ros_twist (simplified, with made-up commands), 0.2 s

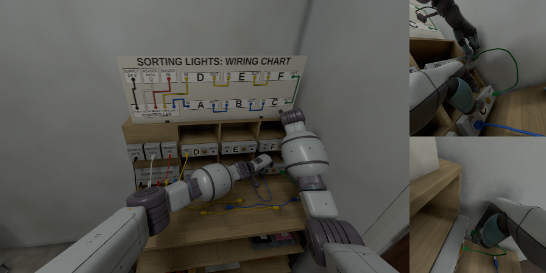R 854 -490 238, 29 4 -96, 1 -100 -4, 2, tips 21 42 154, 24 73 156, 9 55 79. L 840 -375 110, 41 -56 -73, -39 61 -69, 11, tips 22 -36 153, 24 -80 155, 9 -55 93. Base. Head 0 29. Camera 157 0 695, 88 0 -48, 0 -100 0

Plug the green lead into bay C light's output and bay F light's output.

right_twist: {linear: {x: 0.010, y: 0.000, z: 0.002}, angular: {x: -0.02, y: 0.14, z: 0.00}}
right_gripper: {position: 0.000}
right_thumb: {thumb_x: 0.000, thumb_y: 0.000, thumb_z: 0.000}
right_index: {index_x: 0.000, index_y: 0.000, index_z: 0.000}
right_middle: {middle_x: 0.000, middle_y: 0.000, middle_z: 0.000}
left_twist: {linear: {x: 0.000, y: 0.000, z: 0.000}, angular: {x: 0.00, y: 0.00, z: 0.00}}
left_gripper: {position: 0.011}
left_thumb: {thumb_x: 0.000, thumb_y: 0.000, thumb_z: 0.000}
left_index: {index_x: 0.000, index_y: 0.000, index_z: 0.000}
left_middle: {middle_x: 0.000, middle_y: 0.000, middle_z: 0.000}
cmd_vel: {linear: {x: 0.000, y: 0.000}, angular: {z: 0.00}}
head: {pan: 0.00, tilt: 0.00}
